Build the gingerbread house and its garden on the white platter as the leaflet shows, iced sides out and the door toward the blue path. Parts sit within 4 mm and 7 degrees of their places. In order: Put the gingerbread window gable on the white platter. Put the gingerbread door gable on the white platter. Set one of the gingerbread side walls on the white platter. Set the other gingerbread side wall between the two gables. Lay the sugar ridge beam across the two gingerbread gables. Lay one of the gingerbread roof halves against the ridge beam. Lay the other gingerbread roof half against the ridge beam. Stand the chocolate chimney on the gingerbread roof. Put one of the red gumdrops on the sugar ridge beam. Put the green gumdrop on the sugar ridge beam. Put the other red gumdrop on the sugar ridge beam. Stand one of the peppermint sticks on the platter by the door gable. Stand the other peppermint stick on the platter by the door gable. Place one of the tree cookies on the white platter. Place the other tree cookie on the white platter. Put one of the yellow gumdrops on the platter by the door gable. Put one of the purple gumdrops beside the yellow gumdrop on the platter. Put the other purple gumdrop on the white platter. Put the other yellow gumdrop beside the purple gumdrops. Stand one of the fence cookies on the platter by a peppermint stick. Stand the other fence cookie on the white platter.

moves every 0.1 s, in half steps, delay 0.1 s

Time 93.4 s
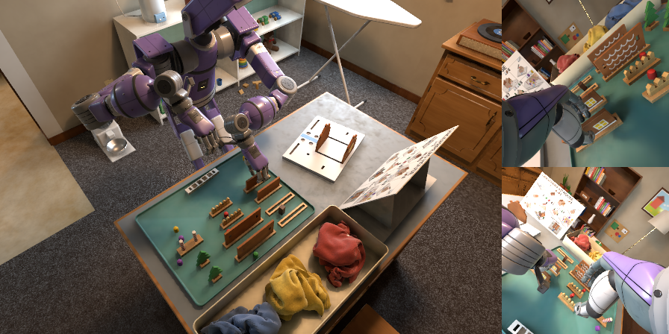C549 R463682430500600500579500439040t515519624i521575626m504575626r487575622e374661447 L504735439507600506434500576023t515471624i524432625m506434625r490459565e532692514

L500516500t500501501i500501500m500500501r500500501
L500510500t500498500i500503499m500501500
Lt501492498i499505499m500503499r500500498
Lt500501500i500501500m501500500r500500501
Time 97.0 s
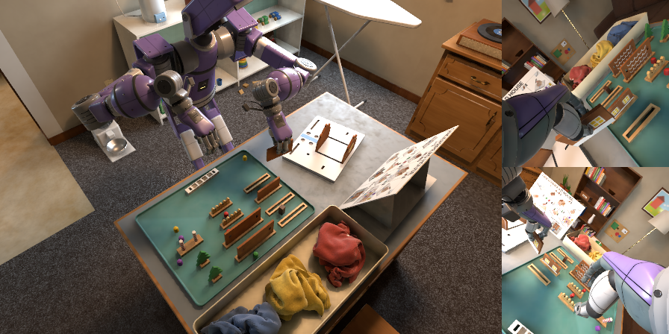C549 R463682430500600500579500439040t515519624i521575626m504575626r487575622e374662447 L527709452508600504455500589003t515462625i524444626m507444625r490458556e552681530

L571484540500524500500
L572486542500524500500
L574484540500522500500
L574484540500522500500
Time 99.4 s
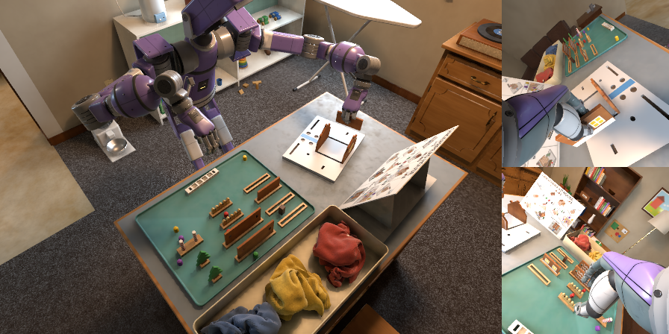C549 R463682430500600500579500439040t515519624i521575626m504575626r487575622e374661447 L601719501515599507556486581003t515462625i524444626m507444625r490458556e566676572

L494558499
L496544499
L498530498
L498518498500502500500
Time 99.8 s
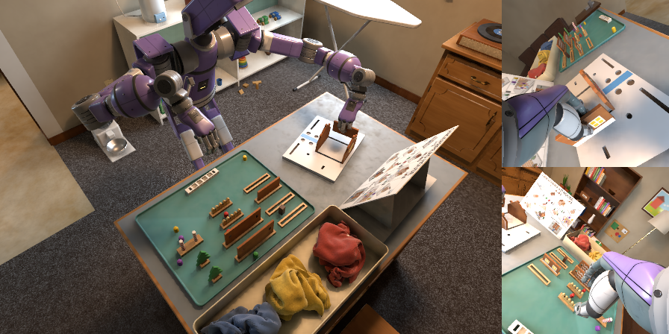C549 R463682430500600500579500439040t515519624i521575626m504575626r487575622e374661446 L600730500515599507556486581003t515462625i524444626m507444625r490458556e565681573

hold
L500502500
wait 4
L498500498
L496502497500500502500
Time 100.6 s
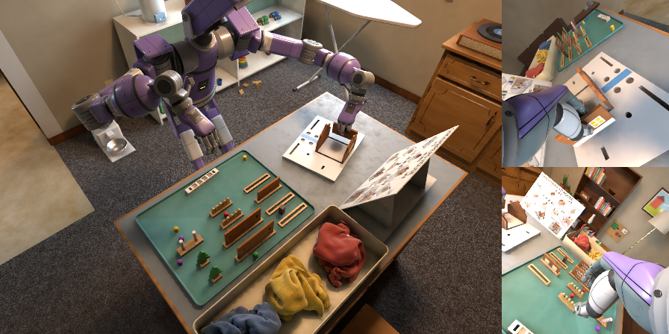C549 R463682430500600500579500439040t515519624i521575626m504575626r487575622e374661446 L600732500515599506557486581003t515462625i524444626m507444625r490458556e565682572

L495502495
L495502495
L495502493
L495504493
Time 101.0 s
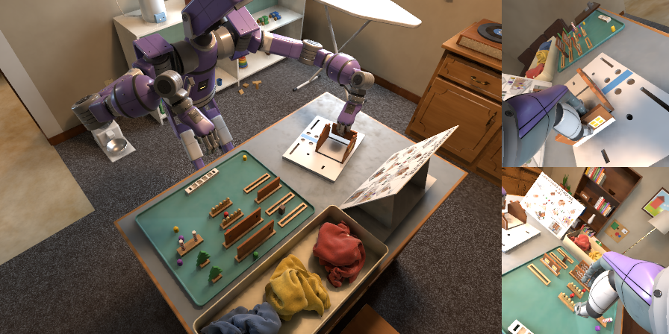C549 R463682430500600500579500439040t515519624i521575626m504575626r487575622e374661446 L599732499514599506557487581003t515462625i524444626m507444625r490458556e565682572

L493504491
L493504493
L495504493
L495502493
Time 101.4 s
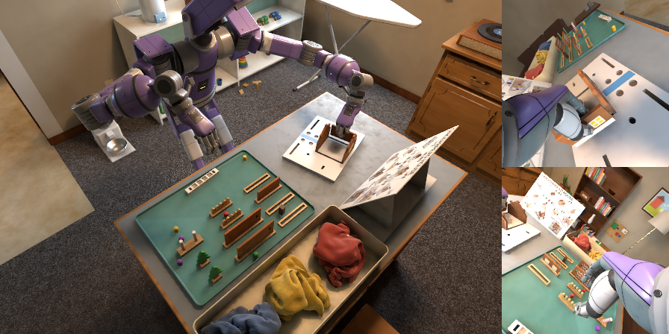C549 R463682430500600500579500439040t515519624i521575626m504575626r487575622e374661447 L597733498514599506557487581003t515462625i524444626m507444625r490458556e565683571

L495502493
L495502493
L497504493
L497504493
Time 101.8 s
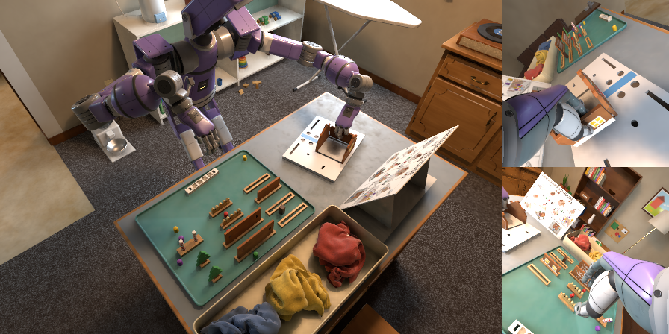C549 R463682430500600500579500439040t515519624i521575626m504575626r487575622e374661446 L596734496514599506557487581003t515462625i524444626m507444625r490458556e565683570

L497504493
L495504495500500502500
L497504495
L498502498498500502500
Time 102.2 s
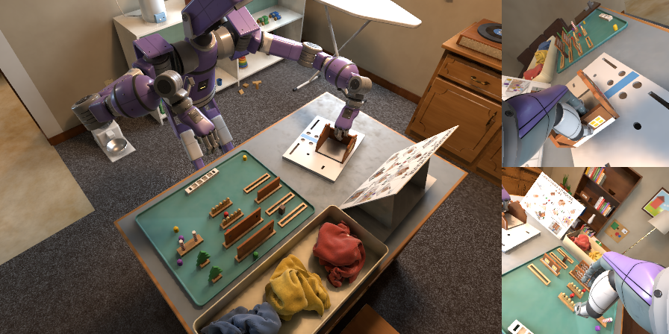C549 R463682430500600500579500439040t515519624i521575626m504575626r487575622e374661446 L596735495514599506557487581003t515462625i524444626m507444625r490458556e564684569

L502500500493500503500
L503500505491500505500
L503500505493500507500
L503500505493500507500
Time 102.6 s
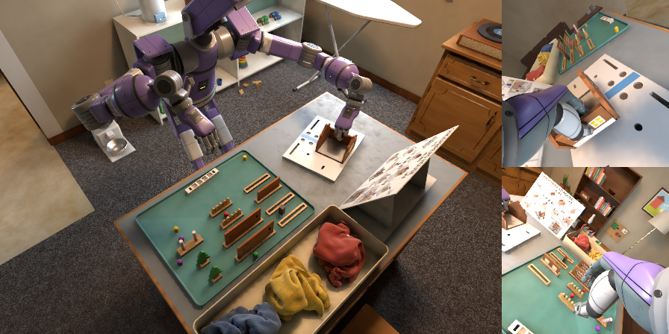C549 R463682430500600500579500439040t515519624i521575626m504575626r487575622e374661446 L596735495511599503557491581003t515462625i524444626m507444625r490458556e564685570

L503504505493500505500
L503506505493500505500
L501506504493500505500
L501506504493500503500
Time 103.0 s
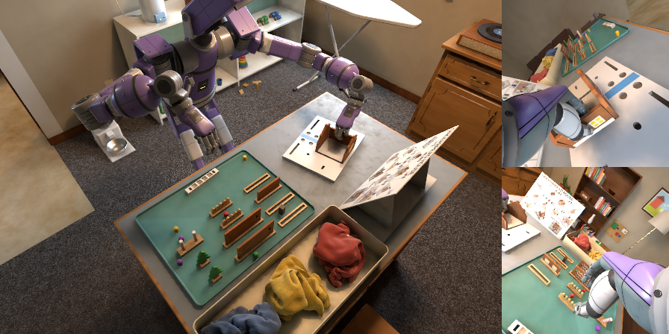C549 R463682430500600500579500439040t515519624i521575626m504575626r487575622e374661447 L596736496507600498558498582003t515462625i524444626m507444625r490458556e564686571

L502508502
L502508502498500502500
L500506500
L500504500
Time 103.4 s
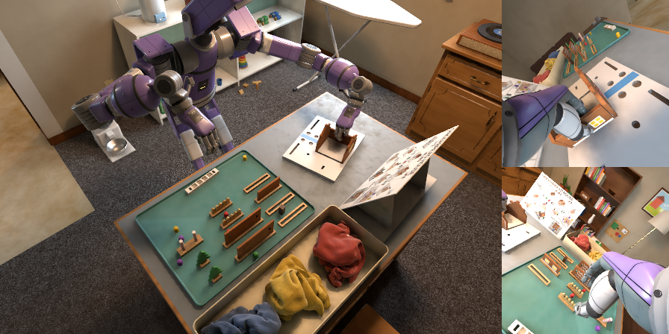C549 R463682430500600500579500439040t515519624i521575626m504575626r487575622e374661447 L596737496505600494558502582003t515462625i524444626m507444625r490458556e564687572

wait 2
Lt501487495i499507497m499506497r500499500
Lt500495499i500502499m500502499
Lt500501500i500499500m500499500r500501500
Lt500501500i500499500m500499500r500501500
Lt500501500i499498500m500498500
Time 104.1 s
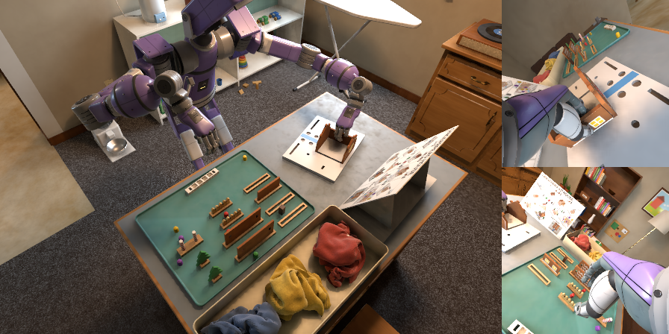C549 R463682430500600500579500439040t515519624i521575626m504575626r487575622e374661447 L596738496505600494558502582006t515464625i524443626m507443625r490458556e564687572

Lt500502500i500497500m500498500
Lt500505500i500494500m500495500r500500502
Lt500510500i500491500m500491500r500501505
Lt500508500r500501505
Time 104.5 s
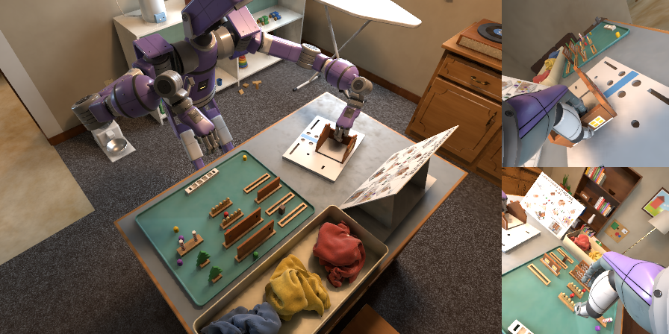C549 R463682430500600500579500439040t515519624i521575626m504575626r487575622e374661446 L596738496505600494558502582013t515467625i524439626m507440625r490458557e564687572

Lm499495500r500501506
Lt500501499r500501505
Lr500501504
hold
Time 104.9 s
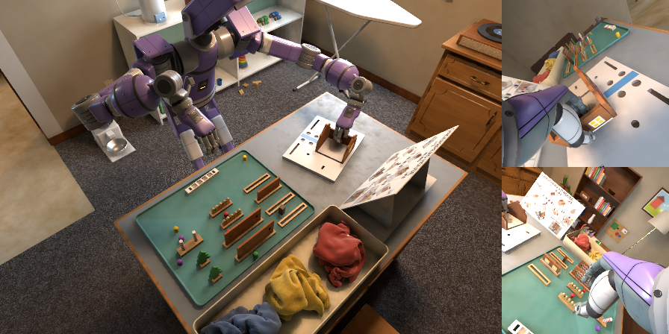C549 R463682430500600500579500439040t515519624i521575626m504575626r487575622e374661446 L596738496505600494558502582026t515474624i523433626m506433625r490460564e564687572

Lr500500501
L500498500
L500490500
L500478500t500501500i500499500m500499500
L500460500e507478507
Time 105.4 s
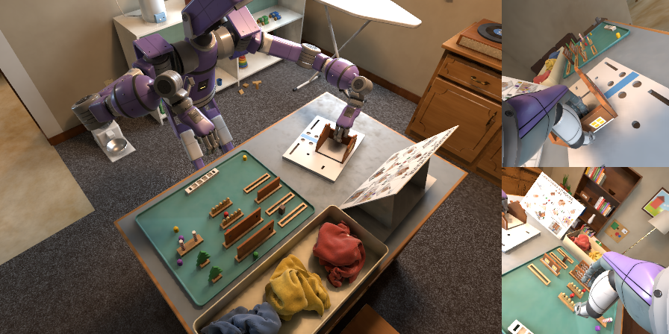C549 R463682430500600500579500439040t515519624i521575626m504575626r487575622e374661446 L596736496505600494558502582026t515474624i523433626m506433625r490460566e564687572

L502440500t500502500i500498500m500498500
L502424500i500499500
L500412498i500499500m500498500
L499408496500498502500i500499500
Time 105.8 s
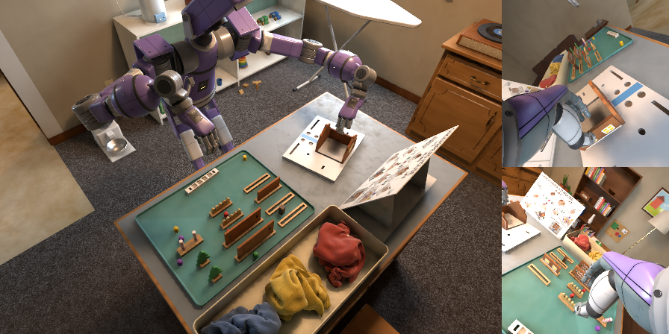C549 R463682430500600500579500439040t515519624i521575626m504575626r487575622e374662446 L597723496505600494558502582029t515475624i523431626m506431625r490460566e565682573

L491414490500496502500
L470436475500486502500
L450464459501476504500e500490510
L437486451501470506500
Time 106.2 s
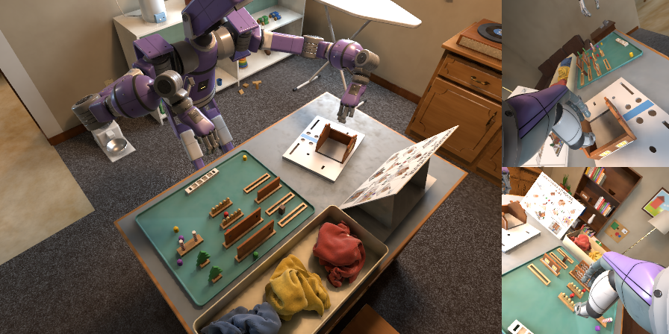C549 R463682430500600500579500439040t515519624i521575626m504575626r487575622e374662446 L592707492505600494552503586030t515476624i524430626m506430625r490460566e566676573

L435496449501470506500
L435500449501468506500
L435496449499468506500
L436494447499470504500
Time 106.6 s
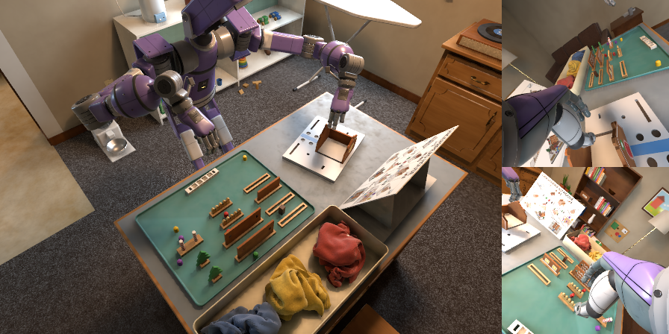C549 R463682430500600500579500439040t515519624i521575626m504575626r487575622e374661447 L579706482502600496530503595030t515476624i523430626m506430625r490460566e566677573

L438496447501470504500
L436496445501468506500e499496467
L436498445499468506500
L438496447499470506500
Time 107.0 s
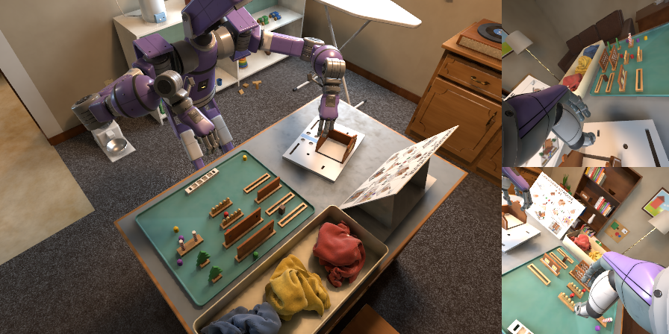C549 R463682430500600500579500439040t515519624i521575626m504575626r487575622e374661447 L565705470499600497508503600030t515476624i523430626m506430625r490460566e566677568

L437498449501470506500
L436496447501468504500
L436496447499468504500
L436498445499470504500
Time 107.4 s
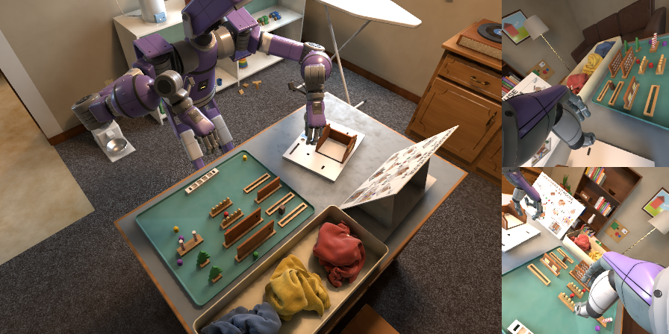C549 R463682430500600500579500439040t515519624i521575626m504575626r487575622e374661446 L553704460496600497488502599030t515476624i523430626m506430625r490460566e564677557

L434498443501470506500e477496427
L436504443501468506500
L438510445499468504500
L438522443499470504500
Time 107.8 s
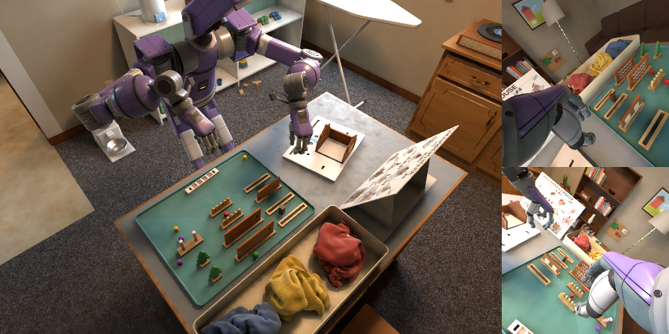C549 R463682430500600500579500439040t515519624i521575626m504575626r487575622e374662446 L538705447493600496463501593030t515476624i523430626m506430625r490460566e559677542

L440534444499474504500
L444548448497476504500
L447556453497478504500e455522450
L452556460497480504500
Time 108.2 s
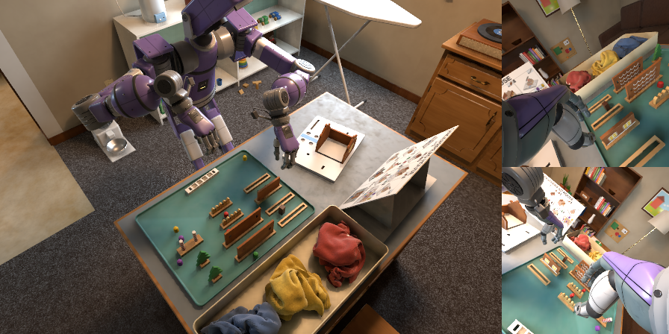C549 R463682430500600500579500439040t515519624i521575626m504575626r487575622e374662446 L525713435491599494446500584030t515476624i524430626m506430625r490460566e550681527

L459550463498484502500
L466542470498488502500
L473534477498490502500
L484522485498492502500
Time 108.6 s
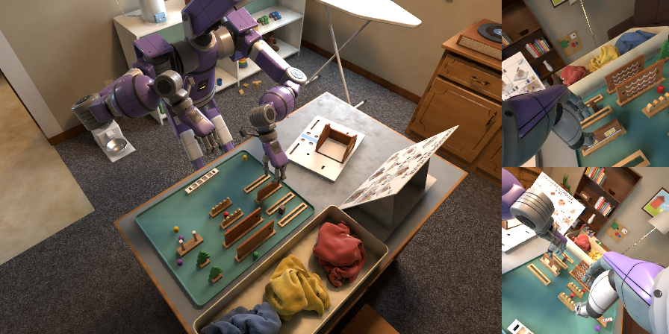C549 R463682430500600500579500439040t515519624i521575626m504575626r487575622e374661446 L517723428489599492437500577030t515476624i524430626m506430625r490460566e541685519

L491514492
hold
L498502500
hold
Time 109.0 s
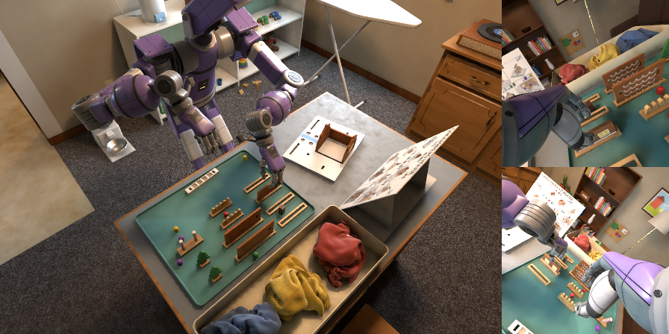C549 R463682430500600500579500439040t515519624i521575626m504575626r487575622e374661446 L515725426489599491435500576030t515476624i523430626m506430625r490460566e538687517

hold
L500504500
L500512500t500499501i500502500m500502500
L500524500t500497499i500503499m500502499
L500534500t500499500i500503500m500502500
L500540500t500497500i500502500
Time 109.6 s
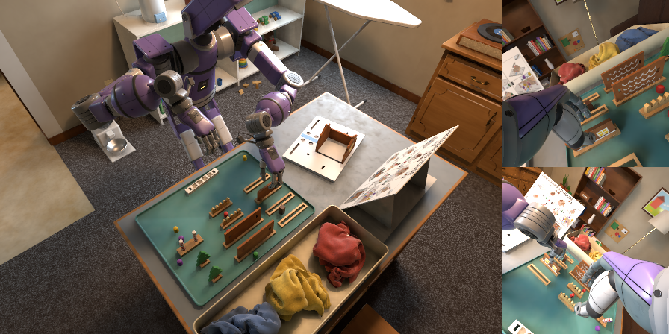C549 R463682430500600500579500439040t515519624i521575626m504575626r487575622e374661447 L515728426489599491435500576028t515475624i523432625m506431625r490460566e538689517

L500540500t501493499i500503499m500503499r500499498
L498534502t500501500i500501500m500501500r500500501
L498526502t500496499i500503499m500503499r500500499e498506502
L498518500500498498500t499502501i500499501m500501501r500500501
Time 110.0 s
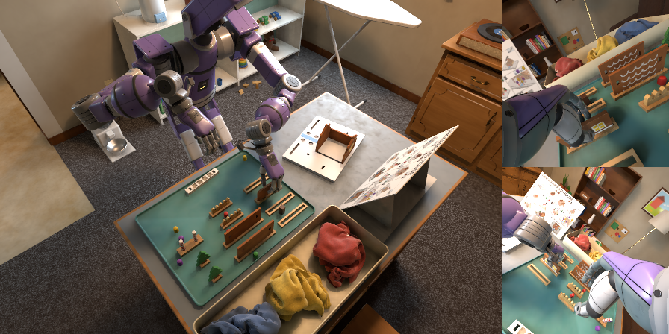C549 R463682430500600500579500439040t515519624i521575626m504575626r487575622e374661447 L515736426489599491435500576020t516470624i523435625m506434625r490459565e537693518

L500510500t500498500m500501500
L500506500500500500500t500493498i500502499m500503499r500500498
Lt500501500i501500500m500499500r500500501
Li500499500
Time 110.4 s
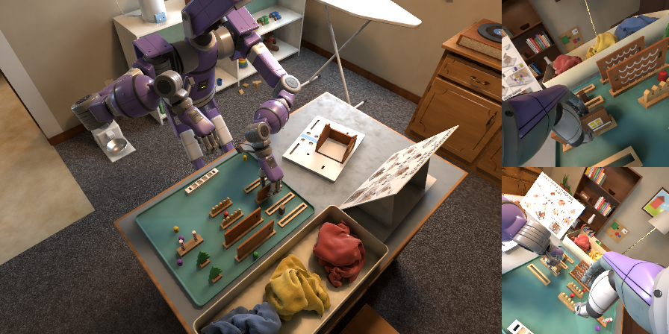C549 R463682430500600500579500439040t515519624i521575626m504575626r487575622e374661447 L514739426490599491434500575019t515469624i523435625m506435625r490460565e536693518

Lt500502502i500500501m500501501
Lt500498500i500504500m500504500
Lt500496500m500505500
Lt500495500i500505500m500505500
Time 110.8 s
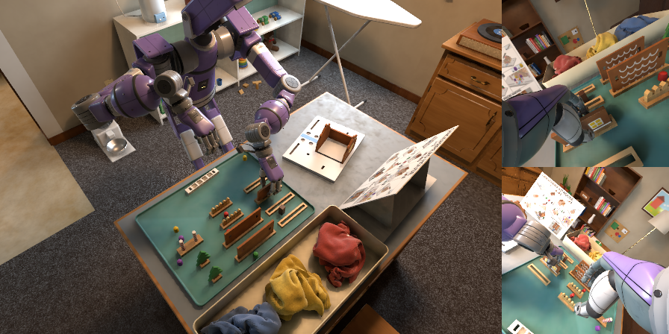C549 R463682430500600500579500439040t515519624i521575626m504575626r487575622e374661447 L515739426490599491434500575018t515469624i524436625m506436625r490460566e536693518

Li500505500m500505500
Lt500496500i500505500m500505500
Lt500496500i500505500m500505500
Lt500496500i500505500m500505500
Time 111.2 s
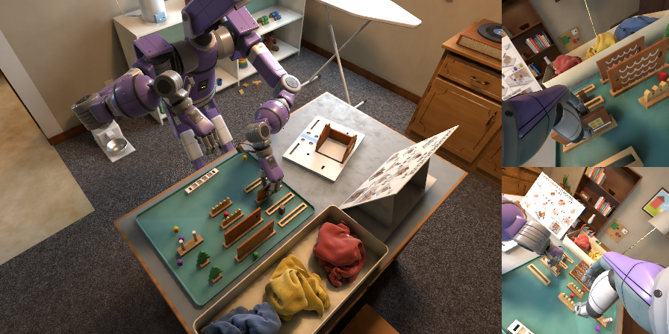C549 R463682430500600500579500439040t515519624i521575626m504575626r487575622e374661447 L515739426490599491434500575007t515465624i524442625m506443625r490460566e536693518

Lt500499500i499501500m500501500
Lt501492497i499503498m500503498r500500499
Lt501485494i498505497m500505496r500500497
Lt502482493i498508497m499508496
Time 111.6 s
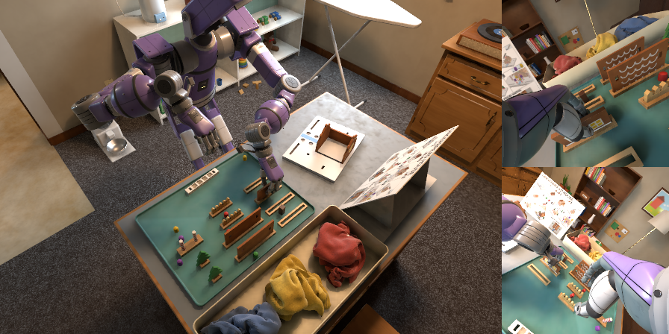C549 R463682430500600500579500439040t515519624i521575626m504575626r487575622e374661447 L515739426490599491434500575005t515464625i524444626m506444626r490460566e536693518

Lr500500497
Lr500500497
L500496500
L500494502m500508496r500500497
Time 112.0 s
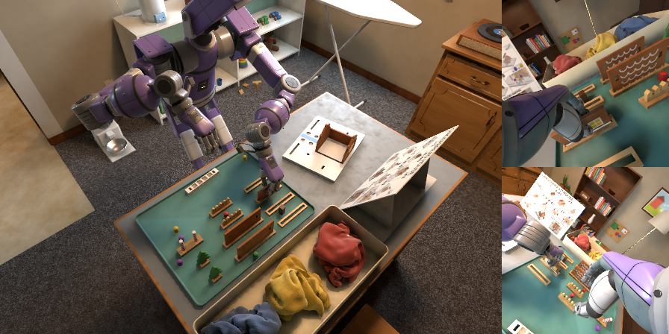C549 R463682430500600500579500439040t515519624i521575626m504575626r487575622e374661447 L515739426490599491434500575003t515462624i523444625m506444625r490460563e536693518

L500490502
L500486500r500499497
L500484500
L500482500
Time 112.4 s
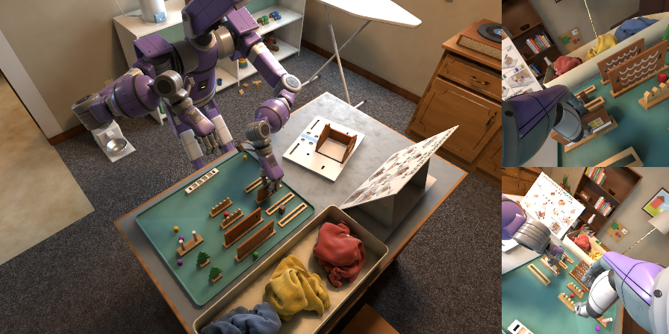C549 R463682430500600500579500439040t515519624i521575626m504575626r487575622e374661447 L515737427490599491434500575003t515462624i523444625m506444625r490459559e537692518

L504472503r500499498
L507462505500498500500
L518450511500492500500
L530440517500486502500
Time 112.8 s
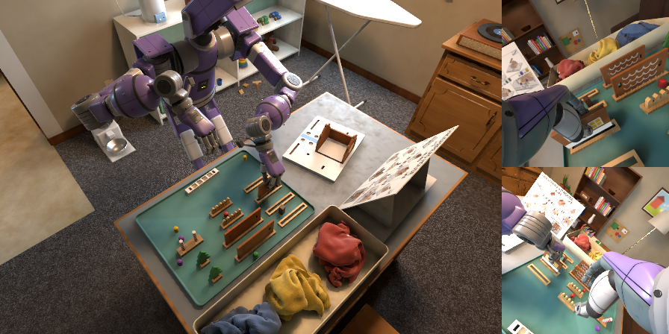C549 R463682430500600500579500439040t515519624i521575626m504575626r487575622e374661447 L515731427490599490434500575003t515462624i523444625m506444625r490458557e538690518

L535448520500478502500e521472507
L535468522502472502500
L533486520502470502500t501485495r500499499
L534496518501470504500
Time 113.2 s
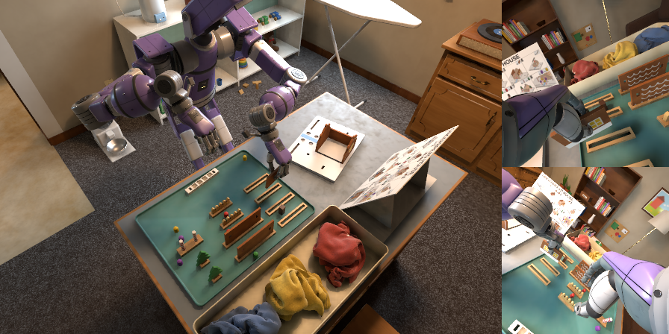C549 R463682430500600500579500439040t515519624i521575626m504575626r487575622e374661447 L522721431490599489423500564003t515462624i523444625m506444625r490458556e542685520

L532502517500470502500
L533502520500470502500
L533502520502470502500
L534500518502470502500
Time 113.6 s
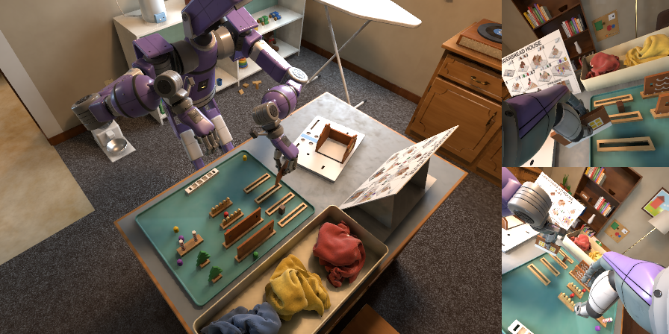C549 R463682430500600500579500439040t515519624i521575626m504575626r487575622e374661447 L529721435490599486411498546003t515462624i523444625m506444625r490457555e543686521

L532500517500468502500
L532498517500468502500
L532500517500468502500
L532502517500470502500e504496501
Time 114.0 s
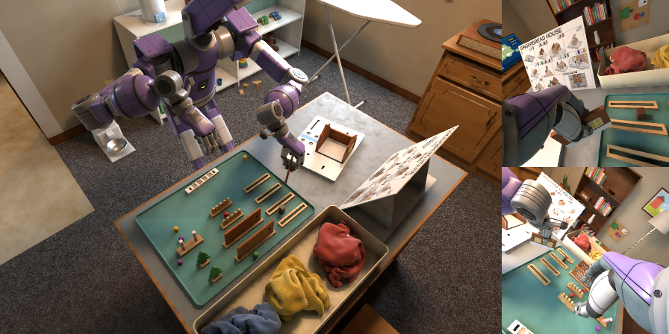C549 R463682430500600500579500439040t515519624i521575626m504575626r487575622e374661447 L536721439492598484403496524003t515462624i523444625m506444625r490457555e543687522

L532504517502470502500
L534502518502470502500
L530502515500470502500
L532502517500468502500
